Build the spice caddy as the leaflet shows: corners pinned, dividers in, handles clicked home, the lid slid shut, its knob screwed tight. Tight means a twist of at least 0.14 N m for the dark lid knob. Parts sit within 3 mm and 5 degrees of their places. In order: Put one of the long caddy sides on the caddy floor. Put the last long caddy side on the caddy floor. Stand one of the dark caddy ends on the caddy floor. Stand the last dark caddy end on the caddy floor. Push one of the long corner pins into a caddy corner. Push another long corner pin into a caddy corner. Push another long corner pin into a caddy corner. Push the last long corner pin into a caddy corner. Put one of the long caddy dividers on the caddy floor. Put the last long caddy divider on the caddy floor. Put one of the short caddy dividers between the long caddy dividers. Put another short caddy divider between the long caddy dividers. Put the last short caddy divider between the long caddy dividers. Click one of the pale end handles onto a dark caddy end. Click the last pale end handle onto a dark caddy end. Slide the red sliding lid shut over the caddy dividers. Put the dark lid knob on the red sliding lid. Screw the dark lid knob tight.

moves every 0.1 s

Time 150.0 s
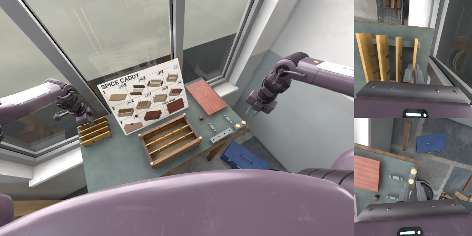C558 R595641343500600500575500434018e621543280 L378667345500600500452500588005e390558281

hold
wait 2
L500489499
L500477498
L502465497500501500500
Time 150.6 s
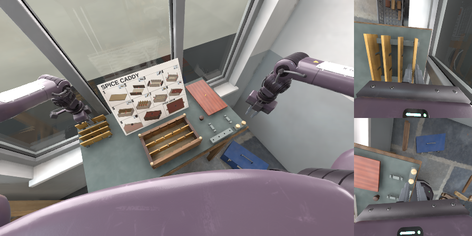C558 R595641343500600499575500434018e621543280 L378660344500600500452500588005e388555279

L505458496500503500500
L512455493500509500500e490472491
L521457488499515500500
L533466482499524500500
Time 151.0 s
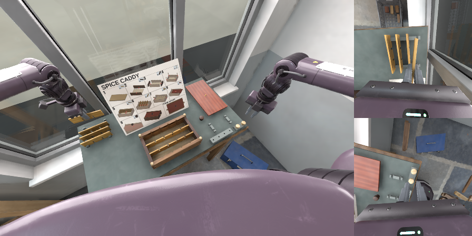C558 R595642343500600500575500434018e621543280 L386642341500600500469499595005e383543273

L543476477500531500500
L550486475500534500500
L554493475499534499500
L557497478499530499500e506493508
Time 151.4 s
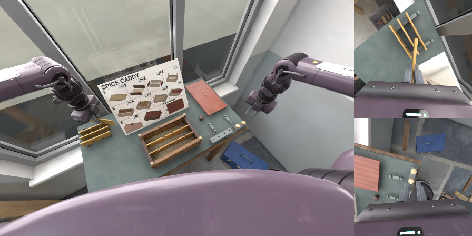C558 R595642343500600500575500434018e621544280 L408636331500600500520500598005e379539268

L560500483500524500500e512495517
L561502488500517500500e517498524
L562504493500511499500e523501530
L562505497500507499500e529503534
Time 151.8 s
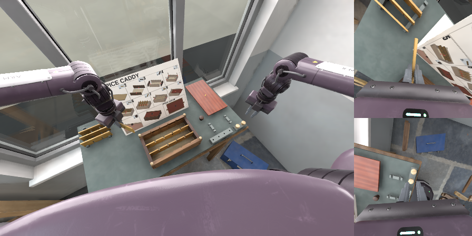C558 R595642343500600499575500434018e621543280 L436637326500600500543500590005e386537277

L562506498e532505534
L561505498500503500500e537507534
L561505498500504500500e540508532
L561503500500508499500e544506529
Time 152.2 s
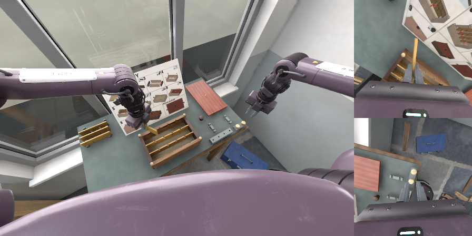C558 R594642343500600500575500434018e621543280 L460640326500600500547500588005e402540292

L561501500500512499500e549504526
R499498499 L561499500501518500500e551500522
L561497500501523500500
L559495501500525499500
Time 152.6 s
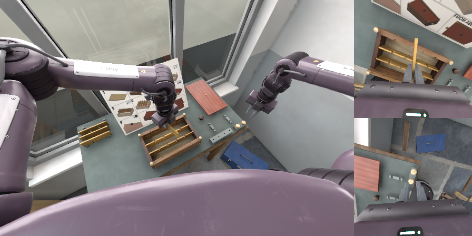C558 R594641343500600500575500434018e621543280 L491639326500600500572500569005e425539301

L554498501500525499500
L539508500501520500500
L524518499501513500500
L511520500500506499500
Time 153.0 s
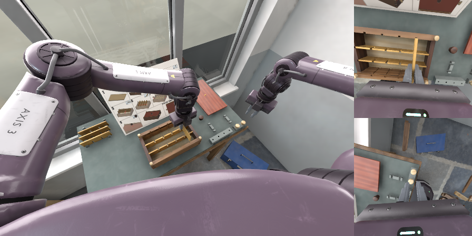C558 R594641343500600500575500434018e620543280 L507644327500600500588500547005e443542304

L502516500
L499508499
L499502498
hold
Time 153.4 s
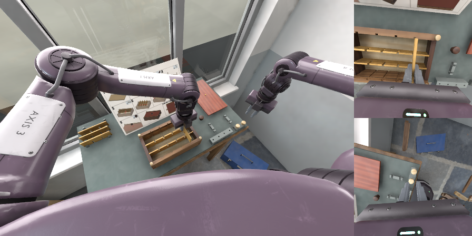C558 R594641343500600500575500434018e620543280 L508648327500600500588500547005e445545304

hold
hold
L498499499
L497499499
hold
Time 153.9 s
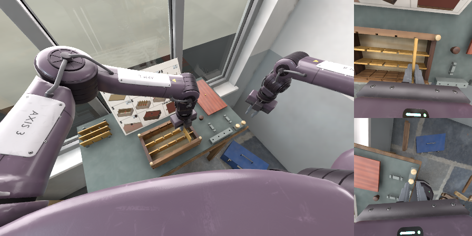C558 R594641343500600500575500434018e620543280 L507648327500600500588500547005e444545304

hold
hold
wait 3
L499502499
L498505499
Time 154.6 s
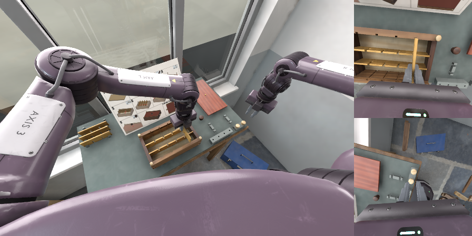C558 R594641343500600500575500434018e620543280 L507649327500600500588500547005e444545304

L499508498
L499509499
L499510499
L499511499
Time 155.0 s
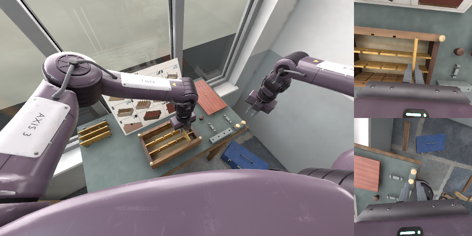C558 R594641343500600500575500434018e620543280 L507652327500600500588500547005e445548304

L499512498e506505499
L499512498
L499512499
L499512499
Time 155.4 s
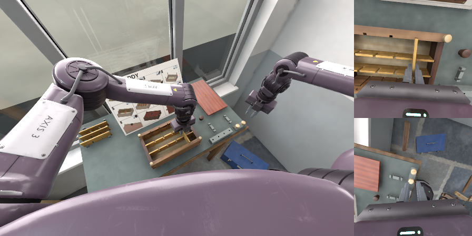C558 R594641343500600500575500434018e620543280 L507659327500600500588500547005e447551304

L499512499
L499512498
L499510499
L499507499
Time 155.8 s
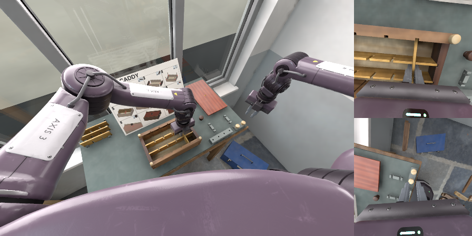C558 R594641343500600500575500434018e620543280 L507665327500600500588500547005e448554303

L499503498
L499500499
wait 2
L499500499500500500514
L499500499500500500512
hold
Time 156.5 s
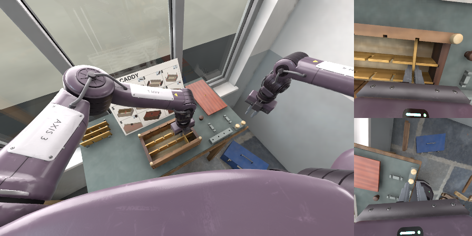C558 R594641343500600500575500434018e620543280 L507665327500600500588500547005e449555304

hold
hold
hold
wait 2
L499488499
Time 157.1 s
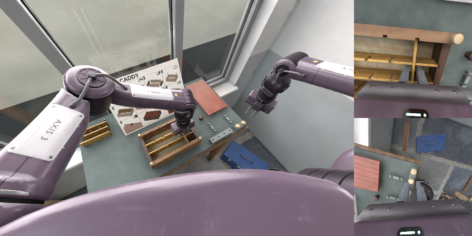C558 R594641343500600500575500434018e620543280 L507665327500600500588500547017e449555303

L499477499
L498466498
L497458498500499500500
L489455499500496500500
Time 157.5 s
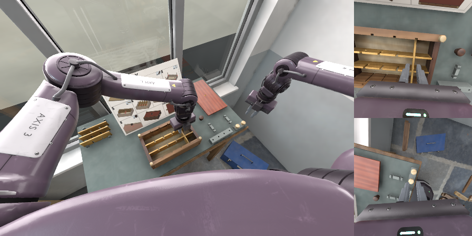C558 R594641343500600499575500434018e620543280 L506651327500600500588500548017e444547304

L479457500500493500500e477473498
L464466501499488500500
L451477502499482500505
L441488503500479500500
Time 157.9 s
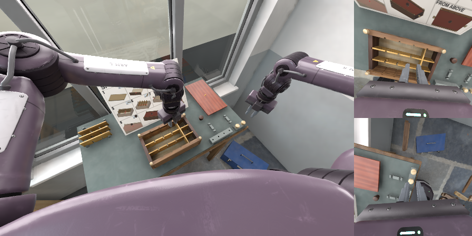C558 R594641343499600499575500434018e620543280 L495637328500600500580500560017e428537302

L437496503500478500500
L437500502499478500500e454498482
L437500502500477501500
L438499502500477501500
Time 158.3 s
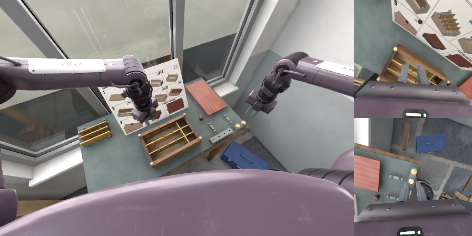C558 R594641343500600500575500434018e621543280 L468635330501600500555500584022e406537293

L437500502500478500500
L436500503500478500500
L436499503500477500500
L437499503500477501500e477499476
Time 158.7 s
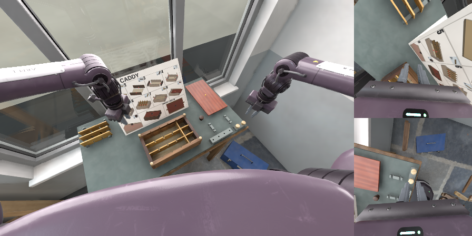C558 R595641343500600500575500434018e621543280 L436635332501600500518500598022e389538281

L438500503500478501500
L438500503500478500500
L437500503500477500500
L437501503500477501500
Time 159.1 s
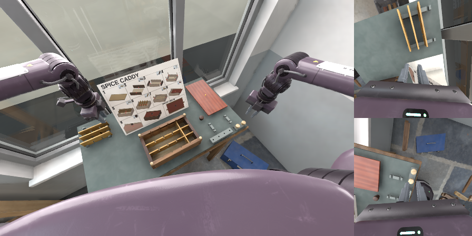C558 R595641343500600500575500434018e621543280 L408635334500600500482500598022e381539270

L440505502500479501500e494502491
L449518501500482500500
L460530502500485500500
L476538501500491501500
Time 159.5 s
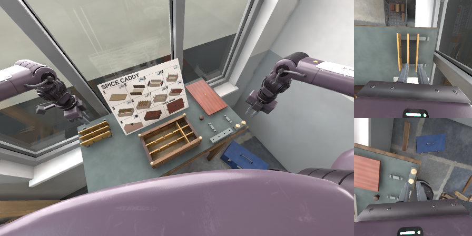C558 R595641343500600500575500434018e621543280 L385643335501600499455501589022e379543268

L489539500501496501500
L496531499
L500519499
L501508499
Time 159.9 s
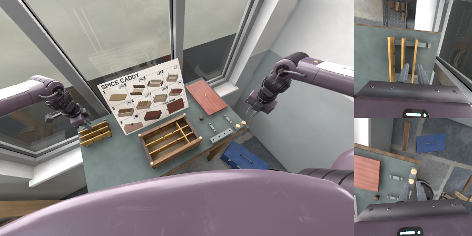C558 R595641343500600499575500434018e621543280 L382656335500600500452500588022e381550270

hold
hold
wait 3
L501500499
hold
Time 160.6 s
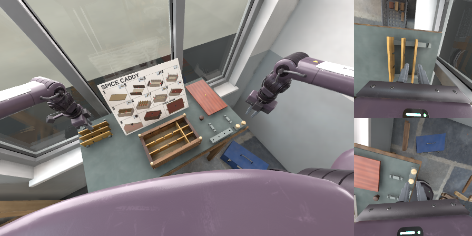C558 R595641343500600500575500434018e621543280 L382658336500600500452500588022e381550271

L501499499
hold
hold
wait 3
L500510501
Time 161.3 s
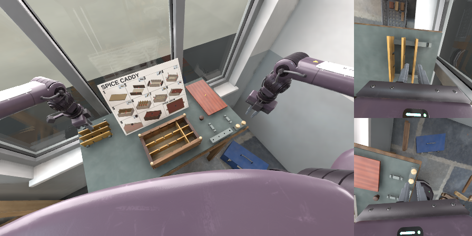C558 R595641343500600500575500434018e621543280 L383658336500600500452500588022e381550271

L500520502
L500521501
L499517500
L500509499
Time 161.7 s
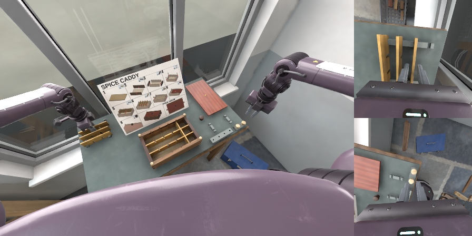C558 R595641343500600499575500434018e621543280 L383667337500600500452500588022e384555274

L500502498
hold
L500499499500500500478
hold
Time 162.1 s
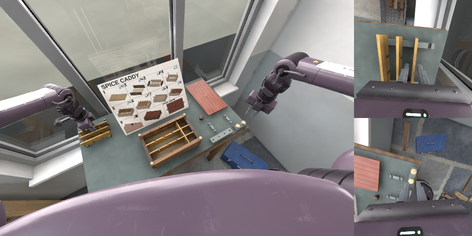C558 R595641343500600500575500434018e621543280 L383667337500600500452500588022e384555274

hold
hold
hold
hold
hold
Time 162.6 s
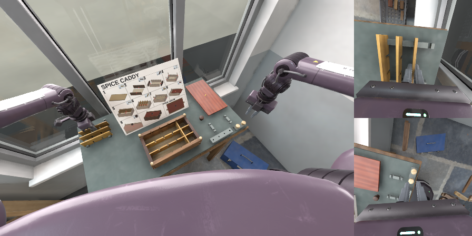C558 R595641343500600500575500434018e621543280 L383667337500600500452500588005e384555274

hold
L500490498
L500478498e497488499
L502466498500501500500e496480496
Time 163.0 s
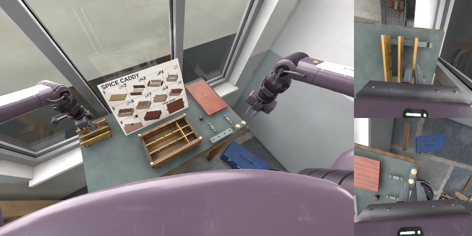C558 R595641343500600499575500434018e621543280 L383662337500600500452500588005e383552273

L505459497500503500500
L512457495500509500500
L523459492499515500500
L535469488499523500500
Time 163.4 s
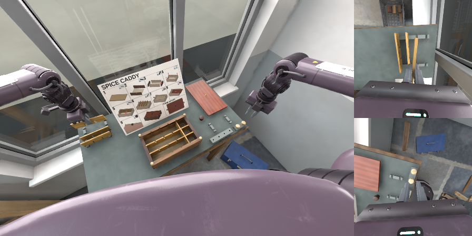C558 R595642343500600500575500434018e621543280 L391643335499600500469499595005e379543268

L545480485500530500500
L553490484500534500500
L556497484500535500500e509493513
L558501485499533499500e512493518
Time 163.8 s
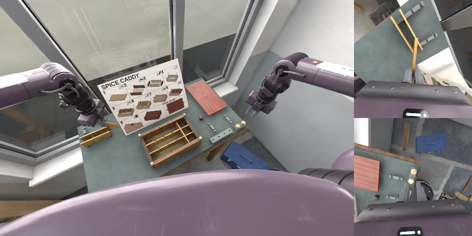C558 R595642343500600499575500434018e621543280 L414639328499600500520500598005e380539268

L559502487499529499500e516497523
L560502488500524500500e520499527
L560502490500520500500e526500531
L560503492500516499500e530501532
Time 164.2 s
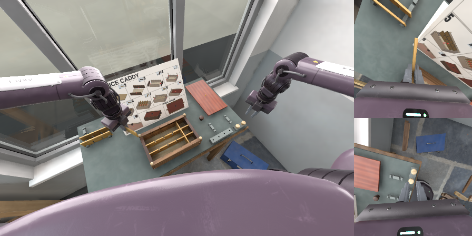C558 R595641343500600499575500434018e621543280 L441640323499600500553500584005e388538280

L560503494500513499500
L560503494500512499500
L560502495500512500500
L559501495501513500500
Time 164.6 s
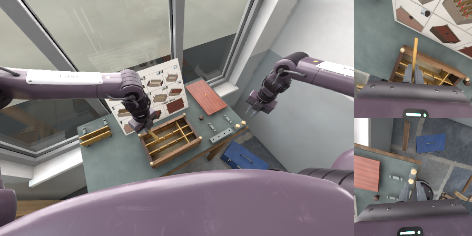C558 R594641343500600499575500434018e621543280 L468641321499600500569501573005e405540293

L559498496501515499500e547502523
L556495498500517499500e549497519
L550494500500517500500
L537504500500514500500
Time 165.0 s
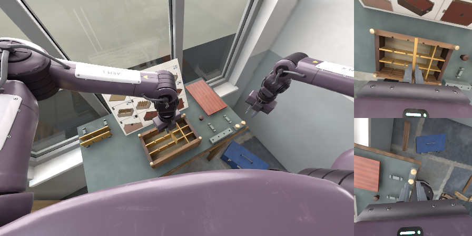C558 R594642343500600500575500434018e620543280 L492641321499600500585501553005e426540302

L523515500500510499500
L510518500
L502515499
L499508499
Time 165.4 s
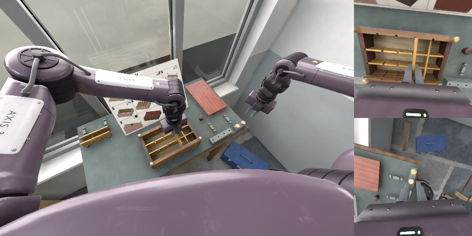C558 R594642343500600499575500434018e620543280 L497648321500600500588500548005e433544303

hold
L499500498
hold
L499499499
hold
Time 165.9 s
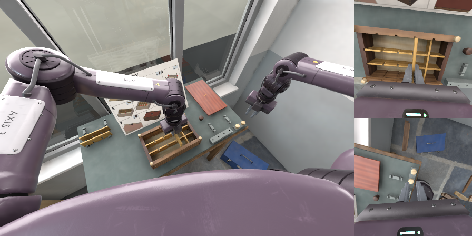C558 R594642343500600500575500434018e620543280 L496648321500600500588500548005e433545303

L498499499
L498499499
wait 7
L499500498
hold
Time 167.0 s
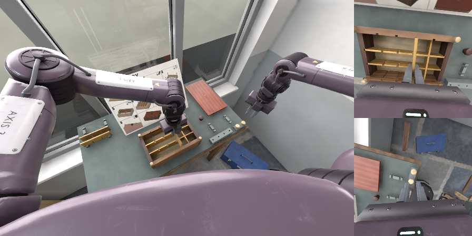C558 R594642343500600500575500434018e620543280 L496648321500600500588500548005e433545303

hold
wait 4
L499502499
L498505499
L498507499
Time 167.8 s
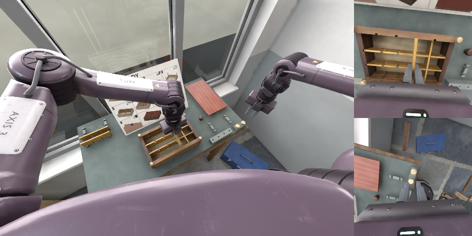C558 R594642343500600500575500434018e620543280 L496650321500600500588500548005e433545303

L499509499
L499511498
L499512498
L499512499
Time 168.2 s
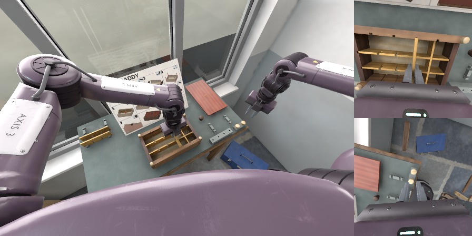C558 R594642343500600500575500434018e620543280 L496655321500600500588500548005e433548303

L499512499
L499512498
L499512499
L499512499
